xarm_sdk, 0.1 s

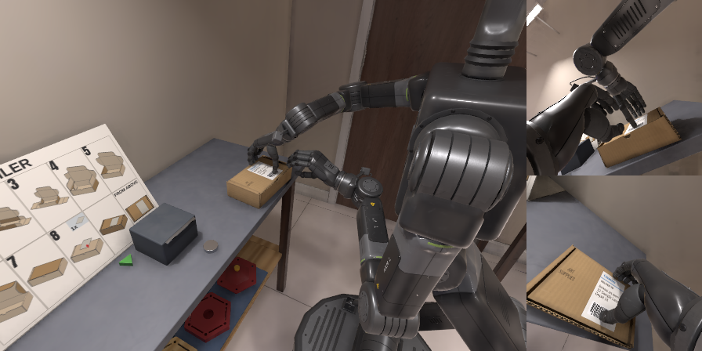R 484 -84 871, 7 0 -100, 100 -6 7, 75, tips 15 2 124, 21 91 125, 4 92 125, -12 92 122, -28 93 108. L 363 -76 909, 89 -6 -45, -46 0 -89, 28, tips 15 -26 124, 21 -68 126, 4 -68 125, -13 -69 122, -27 -71 109. Base. Camera 97 631 1364, 40 -74 -55, -88 -48 1
right.set_servo_cartesian([484.4, -84.4, 871.2, 176.2, -0.4, 86.4])
right.set_gripper_position(661)
right.move_thumb(14.9, 1.8, 124.4)
right.move_index(21.0, 91.4, 125.0)
right.move_middle(3.9, 91.6, 125.4)
right.move_ring(-12.4, 91.7, 121.8)
right.move_little(-27.8, 93.0, 107.9)
left.set_servo_cartesian([363.0, -76.0, 908.7, -117.0, -1.7, -92.7])
left.set_gripper_position(244)
left.move_thumb(14.9, -25.5, 124.4)
left.move_index(20.7, -67.8, 125.6)
left.move_middle(3.7, -68.4, 125.1)
left.move_ring(-12.5, -68.8, 121.7)
left.move_little(-27.4, -70.9, 109.2)
base.move(0.0, 0.0, 0.0)

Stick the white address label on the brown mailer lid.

right.set_servo_cartesian([484.4, -85.5, 871.5, 176.1, -0.2, 86.4])
right.set_gripper_position(651)
right.move_thumb(14.8, 2.6, 124.7)
right.move_index(21.1, 91.9, 125.0)
right.move_middle(3.9, 91.8, 125.3)
right.move_ring(-12.4, 91.6, 121.8)
right.move_little(-27.9, 93.6, 107.9)
left.set_servo_cartesian([363.2, -76.0, 908.7, -117.1, -1.7, -92.7])
left.move_thumb(14.9, -25.3, 124.4)
left.move_index(20.7, -67.4, 125.6)
left.move_middle(3.7, -68.5, 125.1)
left.move_ring(-12.5, -68.3, 121.7)
left.move_little(-27.5, -71.0, 109.3)
base.move(0.0, 0.1, 0.0)
